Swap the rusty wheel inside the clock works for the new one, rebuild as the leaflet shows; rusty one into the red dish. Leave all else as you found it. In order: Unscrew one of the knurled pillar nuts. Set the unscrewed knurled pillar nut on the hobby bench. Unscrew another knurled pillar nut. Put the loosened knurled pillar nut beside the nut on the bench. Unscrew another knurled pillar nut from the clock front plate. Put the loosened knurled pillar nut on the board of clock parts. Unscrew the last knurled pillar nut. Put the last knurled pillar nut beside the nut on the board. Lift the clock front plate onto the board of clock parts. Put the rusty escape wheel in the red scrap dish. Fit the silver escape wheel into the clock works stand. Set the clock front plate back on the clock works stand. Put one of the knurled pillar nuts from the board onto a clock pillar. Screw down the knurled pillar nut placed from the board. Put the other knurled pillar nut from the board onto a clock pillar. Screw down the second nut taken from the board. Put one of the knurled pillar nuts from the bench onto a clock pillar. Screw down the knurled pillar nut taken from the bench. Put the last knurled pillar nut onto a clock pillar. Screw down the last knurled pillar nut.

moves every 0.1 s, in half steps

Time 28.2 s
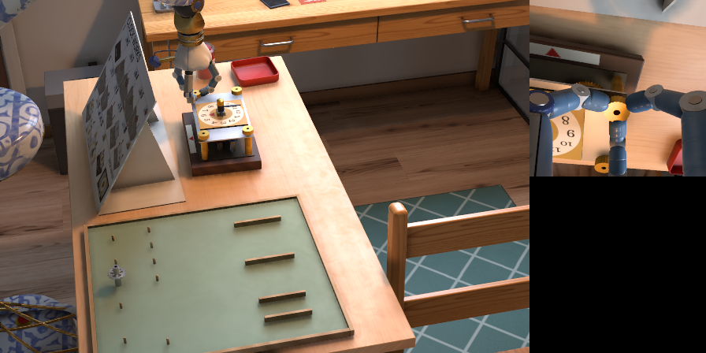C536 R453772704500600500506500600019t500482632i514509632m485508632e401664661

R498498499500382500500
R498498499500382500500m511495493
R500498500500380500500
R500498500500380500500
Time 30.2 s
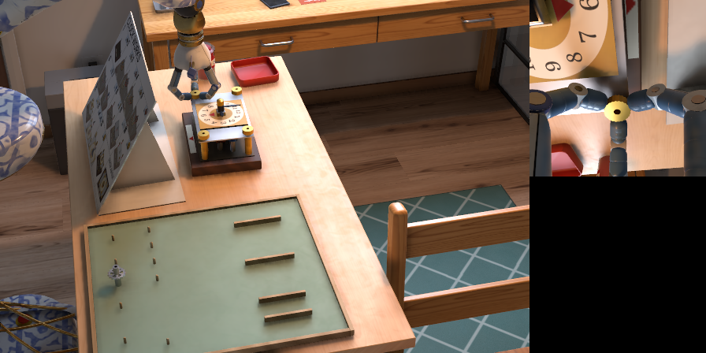C536 R453772704500600501416500553024t500479632i516510632m484510632e405667653

R498498499500620500500t500495500m495502500
R498498499499620502500t500498501
R500498500499620502500m498501500
R500500500500618500500i501500500
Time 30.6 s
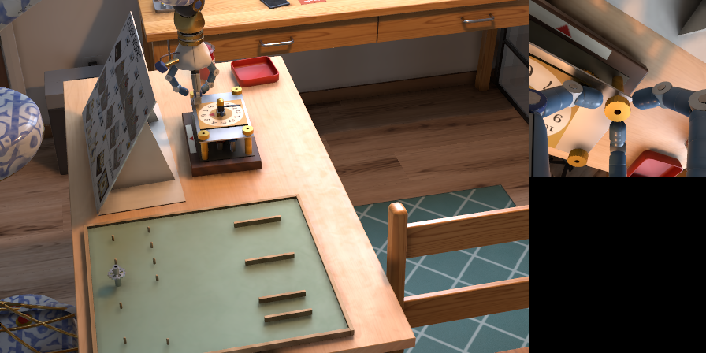C536 R453772704500600500490500600033t500475632i521513633m479512632e401664660

R500500500500618500500
R500500500500620500500
R500500500500618500500
R498500499500618500500
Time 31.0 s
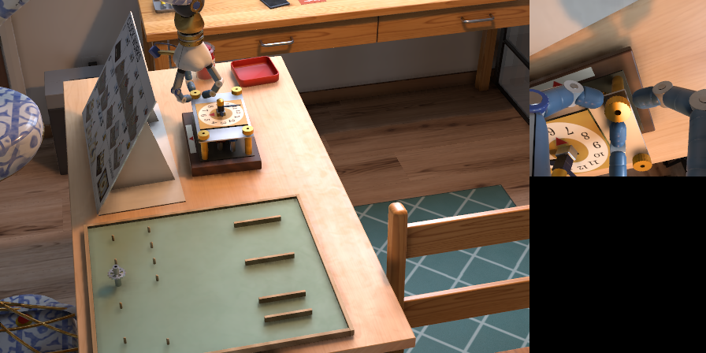C536 R453772703500600500572500570033t500476633i521512633m479512632e398662667

R500500500500618500500
R500500500500618500500e486498525
R500498500500618500500
R500498500500618500500
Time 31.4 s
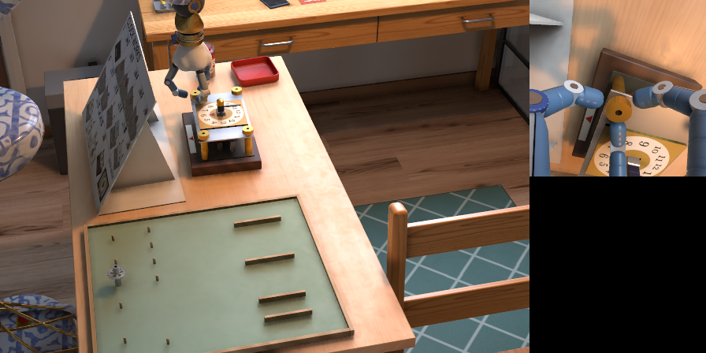C536 R453772703500600500599500488033t500476633i521512633m479512632e395661673

R500500500500618500500
R500500500500618500500
R498500499500618500500
R498500499498618499500
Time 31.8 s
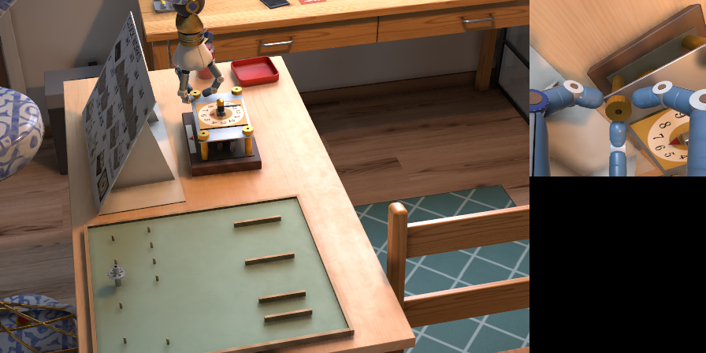C536 R453772703500600500553500415033t500476633i521512633m479512632e391662679

R498500499498620499500
R499498502500620500500
R499500502500618500500
R500500500500618500500
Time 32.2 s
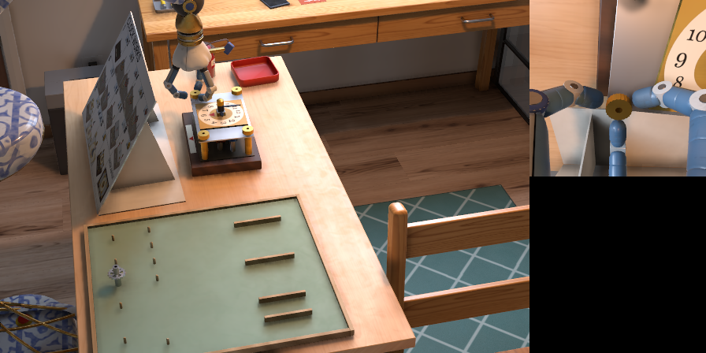C536 R452772704500600500466500406033t500476633i521512633m479512632e388664686

R500500500500610500500
R500500500500568500500
R500500500500524500500
hold
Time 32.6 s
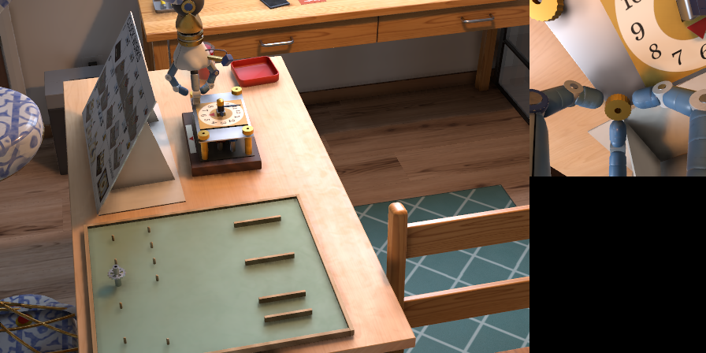C536 R453772704500600500423500436033t500476633i521512633m479512632e386665690

hold
R500500500t500503500i498499500m502499500
R500502500t500505500i496498500m504498500
hold
Rt500504500i496497500m504498500
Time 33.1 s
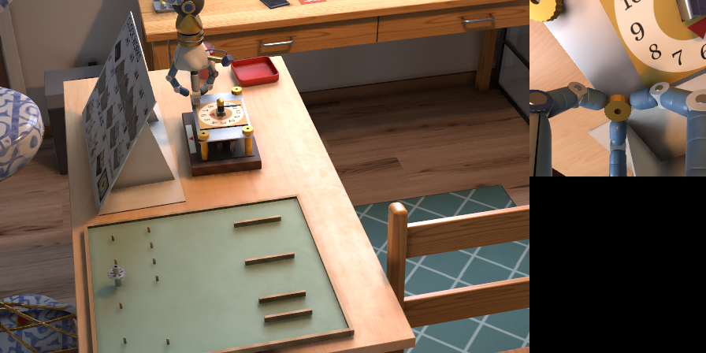C536 R453772704500600500423500436026t500480633i519511633m482511632e386665690

Rt500503500i496497500m504498500
R500500500500492500500t500498500i496497500m504498501
R500500500500450500500i500500499m504497501
R500500500500406500500i501500499m504497500
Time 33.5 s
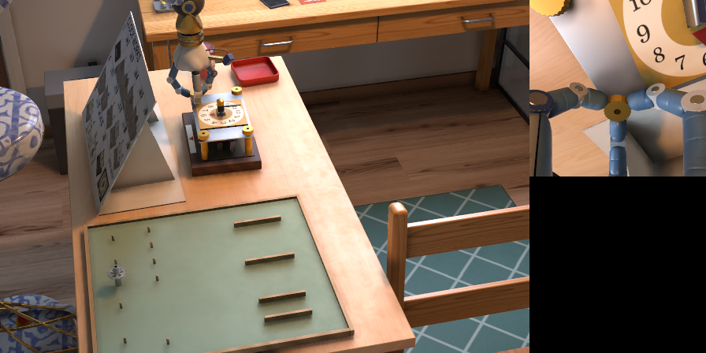C536 R453772704500600500434500425022t500479633i516510633m485509633e386665689

R499500502500386500500t500503499i497497498m502499498
R500500500500380500500t500506497i491494495m506497495
R501498498500380500500t500509495i487492492m510495492
R503498500500380500500t500508496i487492492m511495492
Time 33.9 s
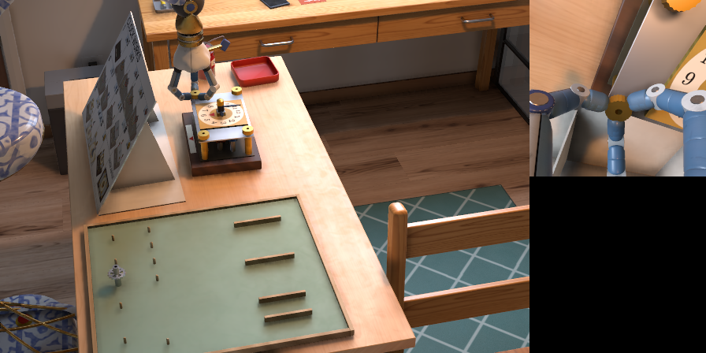C536 R453772703500600500516500401019t500482631i516510632m485506632e390663683

R502498501500382500500m512496492
R500498500500382500500
R500498500500380500500
R500498503502380501500i489491492
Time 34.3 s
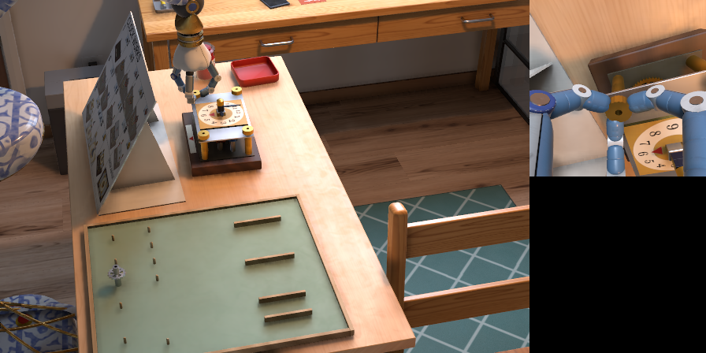C536 R453772703501600499587499451018t500483631i515510632m485505632e393661676

R500498503502380501500m513497492
R499498502500382500500
R497498503500380500500
R497498503499380502500
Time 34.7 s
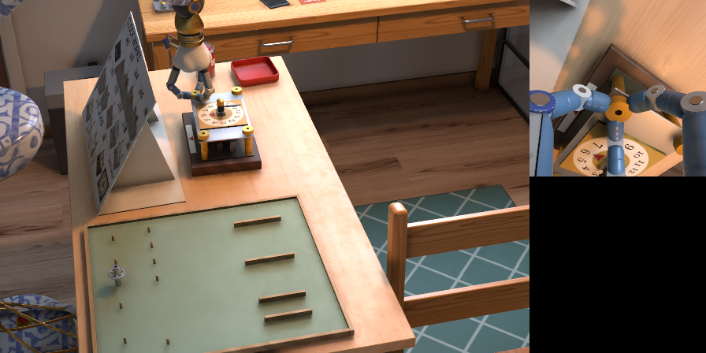C536 R453772703501600500593499538018t500483631i515510632m485506632e397662669

R497498503500382500500
R497498503500380500500
R496498502500380500500
R496498502499382502500
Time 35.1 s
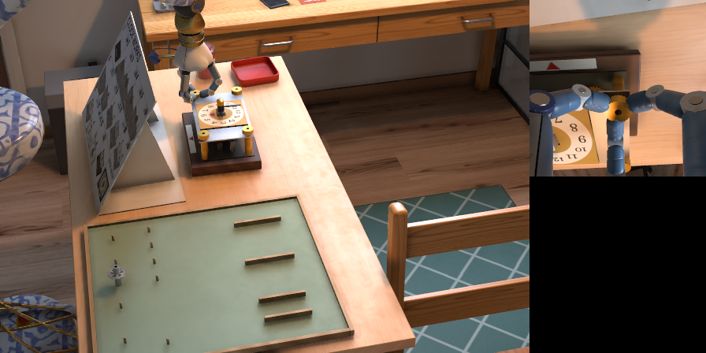C536 R454772703501600500539499592018t500483632i515510632m485505632e400663663

R496498502499380502500t500506496m513498492e517512465
R497498500500380500500
R496498499500382500500
R496498499500382500500
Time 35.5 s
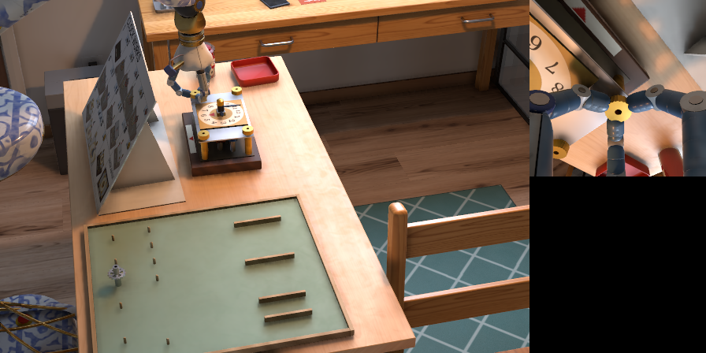C536 R454772704500600500443500582018t500483632i515510632m485506632e404666656

R496498499500380500500
R497498497500380500500
R497498497500382500500
R498498499500390500500
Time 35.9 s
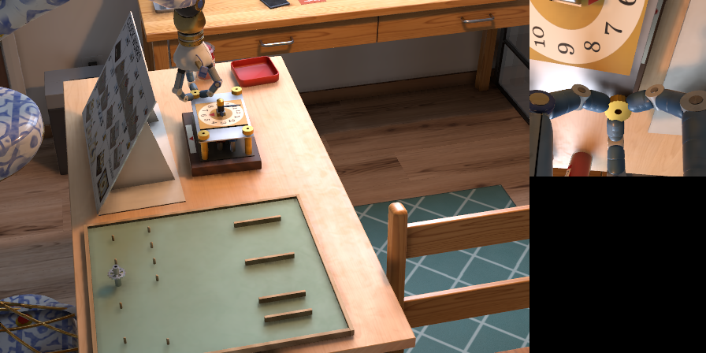C536 R453772704500600500400500506018t500483632i515510632m486506632e407669650

R500498497500430500500
R500498497500474500500
hold
hold
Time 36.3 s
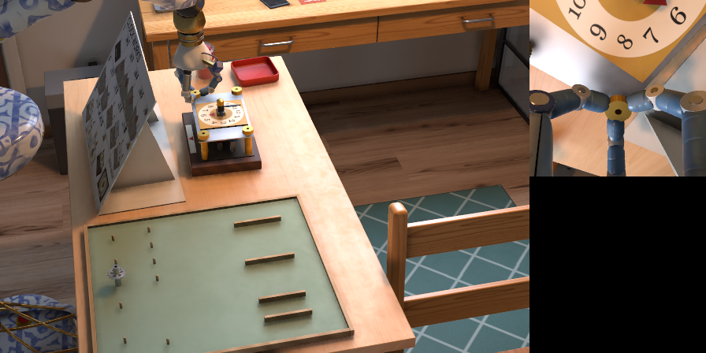C536 R453772704500600500403500474018t500483631i515510632m486506632e408671648

R500498497500504500500t500505497i492493494m509498494
R500498497500514500500t500502499i497498498m504500498
R500498497500554500500t500499500i500501500m499500500
R500498497500596500500t500499500i501501500m499500500
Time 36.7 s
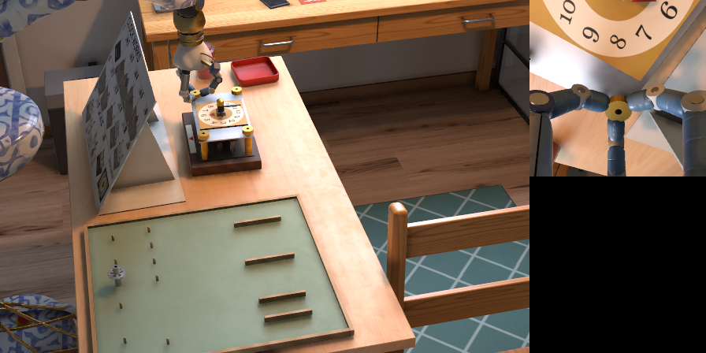C536 R453772704500600500400500491020t500482632i516510633m485507632e407670649

R500498497500616500500t500498500i501501500m499501500
R498498499500622500500t500498499i502501499m499501499
R498500499500620500500t500494500i505502500m495503500e489488522
R500500500502618501500m494504499
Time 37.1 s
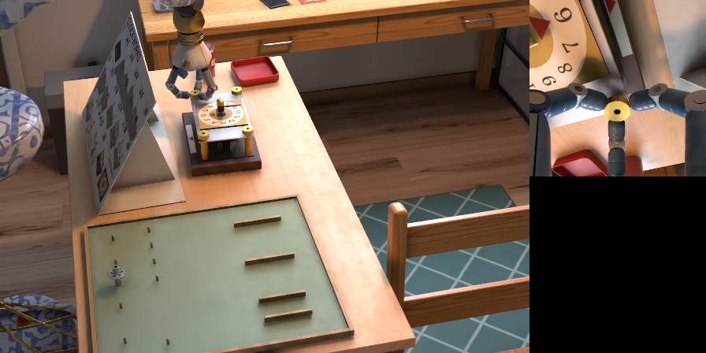C536 R453772704501600500431501572026t500479632i518511632m482509632e404666655

R500500500502618501500t500497501i503501500m495504500
R499498502500618500500m498503500
R499500502500618500500m500501501
R500500500500620500500
